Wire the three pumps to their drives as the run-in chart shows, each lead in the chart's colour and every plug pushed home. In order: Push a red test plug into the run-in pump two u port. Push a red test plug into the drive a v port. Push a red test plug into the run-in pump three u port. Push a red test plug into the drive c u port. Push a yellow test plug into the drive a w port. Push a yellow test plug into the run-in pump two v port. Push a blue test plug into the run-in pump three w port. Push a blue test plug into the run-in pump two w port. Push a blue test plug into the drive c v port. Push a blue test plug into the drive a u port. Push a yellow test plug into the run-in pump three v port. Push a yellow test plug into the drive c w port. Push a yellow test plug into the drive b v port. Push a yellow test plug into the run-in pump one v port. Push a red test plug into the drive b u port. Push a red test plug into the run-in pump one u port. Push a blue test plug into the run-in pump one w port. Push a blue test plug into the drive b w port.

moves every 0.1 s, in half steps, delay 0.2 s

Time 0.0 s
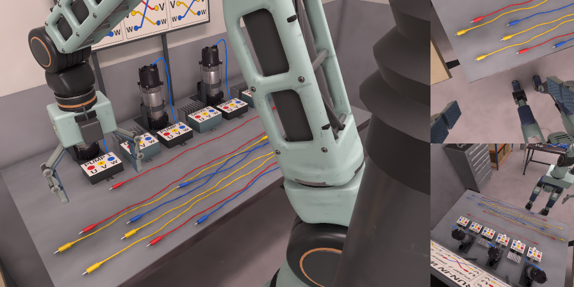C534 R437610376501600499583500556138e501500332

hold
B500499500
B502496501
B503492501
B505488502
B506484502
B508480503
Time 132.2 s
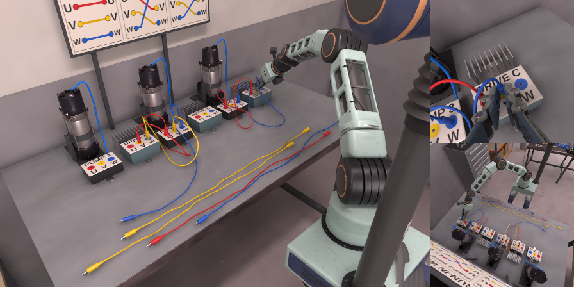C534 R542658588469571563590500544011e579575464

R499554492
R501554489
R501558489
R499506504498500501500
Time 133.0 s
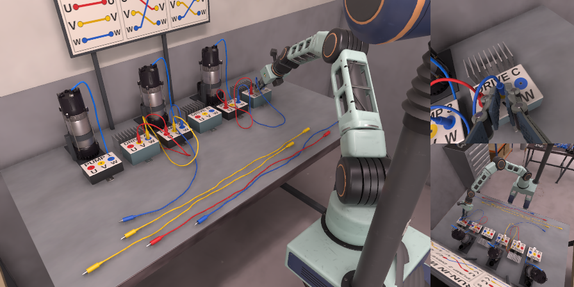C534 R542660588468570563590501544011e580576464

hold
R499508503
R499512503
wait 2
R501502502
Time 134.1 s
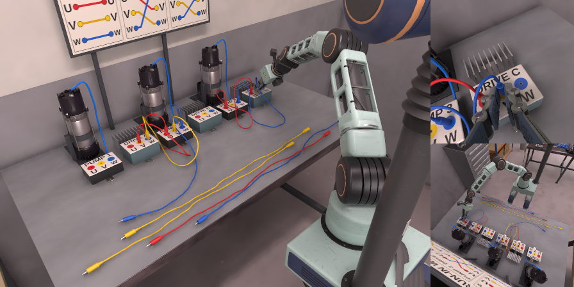C534 R542660588468570564590500544011e580576464

hold
hold
R500500500500500500511
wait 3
R503498495
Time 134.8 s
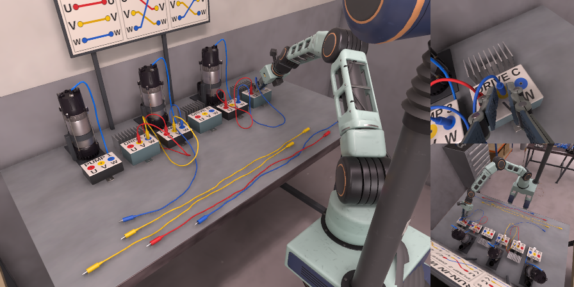C534 R542660588468570564590500544022e580575464

R514490472
R524478446498502501500
R519462413491506503500
R503452391483512506503
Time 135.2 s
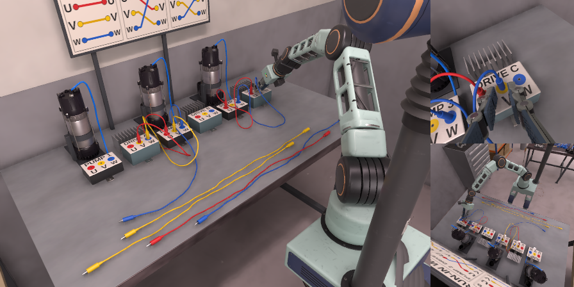C534 R544659584469570564590500544022e582573463

R481452382474520511500
R459462379465524514500
R443474382462524513500
R436480386462526513500
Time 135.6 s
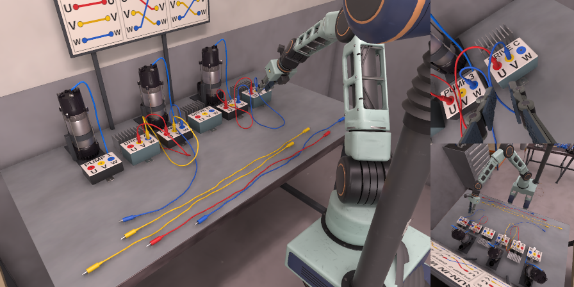C534 R543649561471577557594511533025e580556447

R428488387463526515500
R422496387461526515500
R421502390461526515500
R416506389460526513500
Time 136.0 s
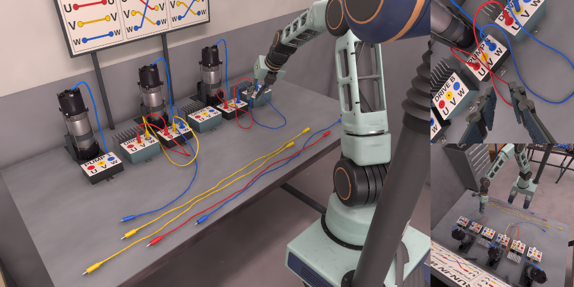C534 R529645536471587541596527510025e569546432

R415508391462526513500
R416510395463526515500
R416508393463526515500
R415510391463526515500
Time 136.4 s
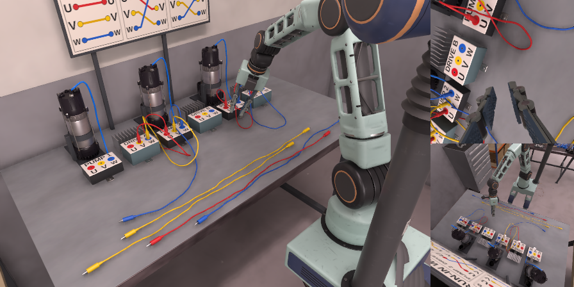C534 R512646513469592522592535482025e563543425

R416510395463526515500
R418510395463524515500
R417508393463526517500
R419510392463526517500
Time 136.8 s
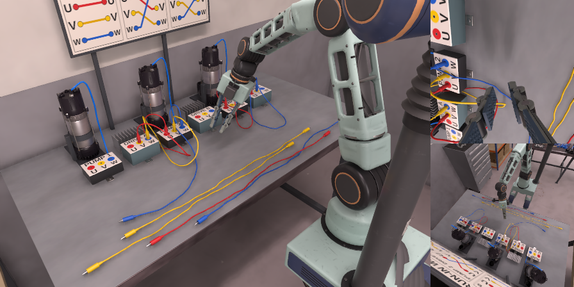C534 R494648490462592504581536454025e560541420

R420510394465524514500
R418514395465524514500
R420518394463526517500
R422524393463526517500
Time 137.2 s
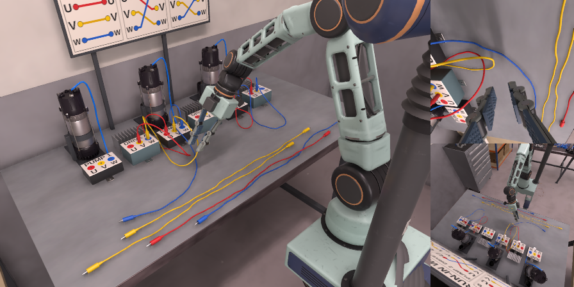C534 R476650466452587489567528431025e557541418

R423532397465526516500
R422540400465526514500
R425550403467524513500
R430554405473520513500
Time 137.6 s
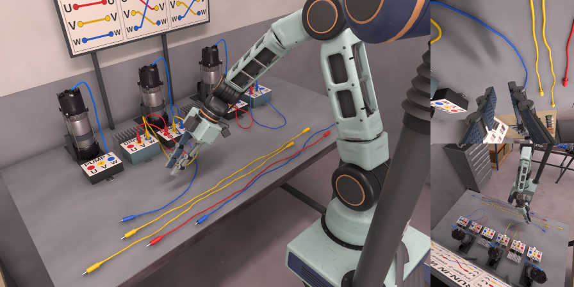C534 R459656444439576478549514414025e553542419

R445548424484512508500e469534546
R461538446493506504500e474528534
R478520473
R493506492
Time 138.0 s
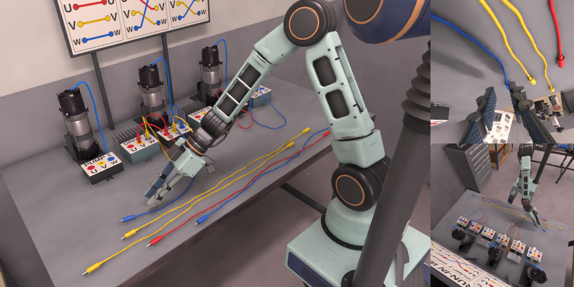C534 R446666425432568473537501407025e546549427

hold
hold
hold
R498500501
R483502493
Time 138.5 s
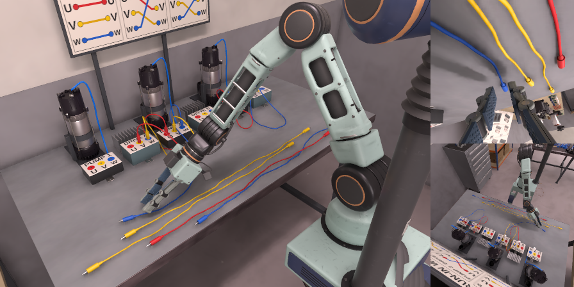C534 R444668423431567474536501407025e544551429

R464506487498498501500
R449514479
R444522479500498500500
R461524484
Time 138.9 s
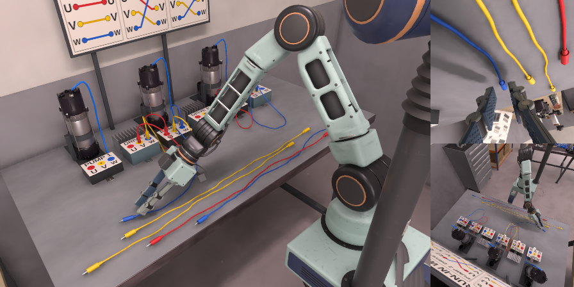C534 R439669421431567473537501407025e541552430

R484522495500500500500
R497514499
R500510500
hold
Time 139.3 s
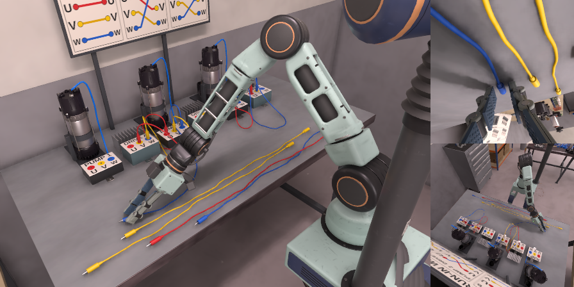C534 R432674418431567472538500407025e534558433

hold
R500508500501500497475
hold
R499508503
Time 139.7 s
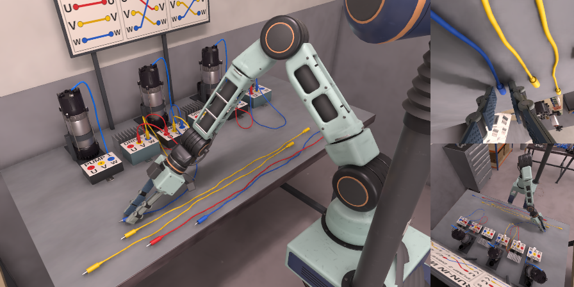C534 R432674418431566472538500408024e534558434

hold
hold
hold
hold
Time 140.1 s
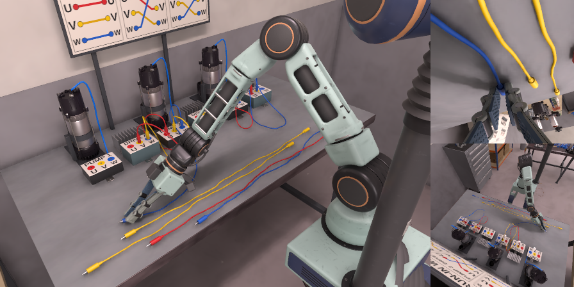C534 R432674417431567471539500408011e534558433

hold
R504478513504500499500
R511448520506496500500
R515424525518484498500
R517422532532472494500
